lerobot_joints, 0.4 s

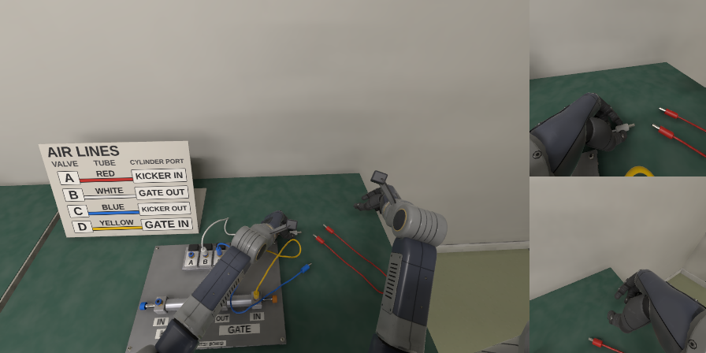R joints -12 6 33 113 5 -69 40, 502 -300 152, 44 37 -82, 64 -76 0, 14, tips 15 26 124, 15 67 126, 6 44 74, -10 40 66, -21 39 59. L joints -22 13 -15 77 3 -41 51, 492 -108 15, 2 -58 -81, -100 -5 1, 2, tips 15 -34 125, 16 -59 126, 7 -44 73, -10 -41 65, -22 -39 58. Torso joints 685. Base. Camera 112 -5 695, 68 -3 -74, -5 -100 0
{"right_j1.pos": -11.9, "right_j2.pos": 5.7, "right_j3.pos": 33.2, "right_j4.pos": 113.2, "right_j5.pos": 4.8, "right_j6.pos": -69.2, "right_j7.pos": 39.7, "right_grip.pos": 15, "right_thumb_x.pos": 15.0, "right_thumb_y.pos": 26.4, "right_thumb_z.pos": 124.1, "right_index_x.pos": 15.2, "right_index_y.pos": 67.3, "right_index_z.pos": 125.5, "right_middle_x.pos": 6.3, "right_middle_y.pos": 43.9, "right_middle_z.pos": 74.4, "right_ring_x.pos": -9.7, "right_ring_y.pos": 40.2, "right_ring_z.pos": 65.9, "right_little_x.pos": -20.9, "right_little_y.pos": 39.4, "right_little_z.pos": 59.4, "left_j1.pos": -21.6, "left_j2.pos": 13.4, "left_j3.pos": -14.6, "left_j4.pos": 76.6, "left_j5.pos": 2.8, "left_j6.pos": -40.5, "left_j7.pos": 51.1, "left_grip.pos": 2, "left_thumb_x.pos": 15.3, "left_thumb_y.pos": -34.4, "left_thumb_z.pos": 124.6, "left_index_x.pos": 15.9, "left_index_y.pos": -58.5, "left_index_z.pos": 125.8, "left_middle_x.pos": 6.6, "left_middle_y.pos": -43.6, "left_middle_z.pos": 72.6, "left_ring_x.pos": -9.9, "left_ring_y.pos": -40.5, "left_ring_z.pos": 64.6, "left_little_x.pos": -21.5, "left_little_y.pos": -39.4, "left_little_z.pos": 58.1, "t1.pos": 684.7, "forward.pos": 0.0, "left.pos": 0.0, "turn_left.pos": 0.0}

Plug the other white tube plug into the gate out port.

{"right_j1.pos": -11.8, "right_j2.pos": 5.7, "right_j3.pos": 33.2, "right_j4.pos": 113.2, "right_j5.pos": 4.8, "right_j6.pos": -69.2, "right_j7.pos": 39.7, "right_grip.pos": 15, "right_thumb_x.pos": 15.1, "right_thumb_y.pos": 26.3, "right_thumb_z.pos": 124.0, "right_index_x.pos": 15.1, "right_index_y.pos": 67.6, "right_index_z.pos": 125.5, "right_middle_x.pos": 6.1, "right_middle_y.pos": 43.3, "right_middle_z.pos": 73.8, "right_ring_x.pos": -9.7, "right_ring_y.pos": 40.2, "right_ring_z.pos": 66.0, "right_little_x.pos": -20.7, "right_little_y.pos": 39.4, "right_little_z.pos": 59.5, "left_j1.pos": -21.6, "left_j2.pos": 13.5, "left_j3.pos": -14.6, "left_j4.pos": 76.2, "left_j5.pos": 2.8, "left_j6.pos": -40.2, "left_j7.pos": 51.1, "left_grip.pos": 0, "left_thumb_x.pos": 15.2, "left_thumb_y.pos": -42.1, "left_thumb_z.pos": 122.6, "left_index_x.pos": 16.9, "left_index_y.pos": -51.4, "left_index_z.pos": 123.3, "left_middle_x.pos": 6.6, "left_middle_y.pos": -43.7, "left_middle_z.pos": 68.6, "left_ring_x.pos": -9.8, "left_ring_y.pos": -40.5, "left_ring_z.pos": 60.3, "left_little_x.pos": -20.6, "left_little_y.pos": -40.4, "left_little_z.pos": 54.9, "t1.pos": 684.6, "forward.pos": 0.1, "left.pos": 0.1, "turn_left.pos": 0.0}
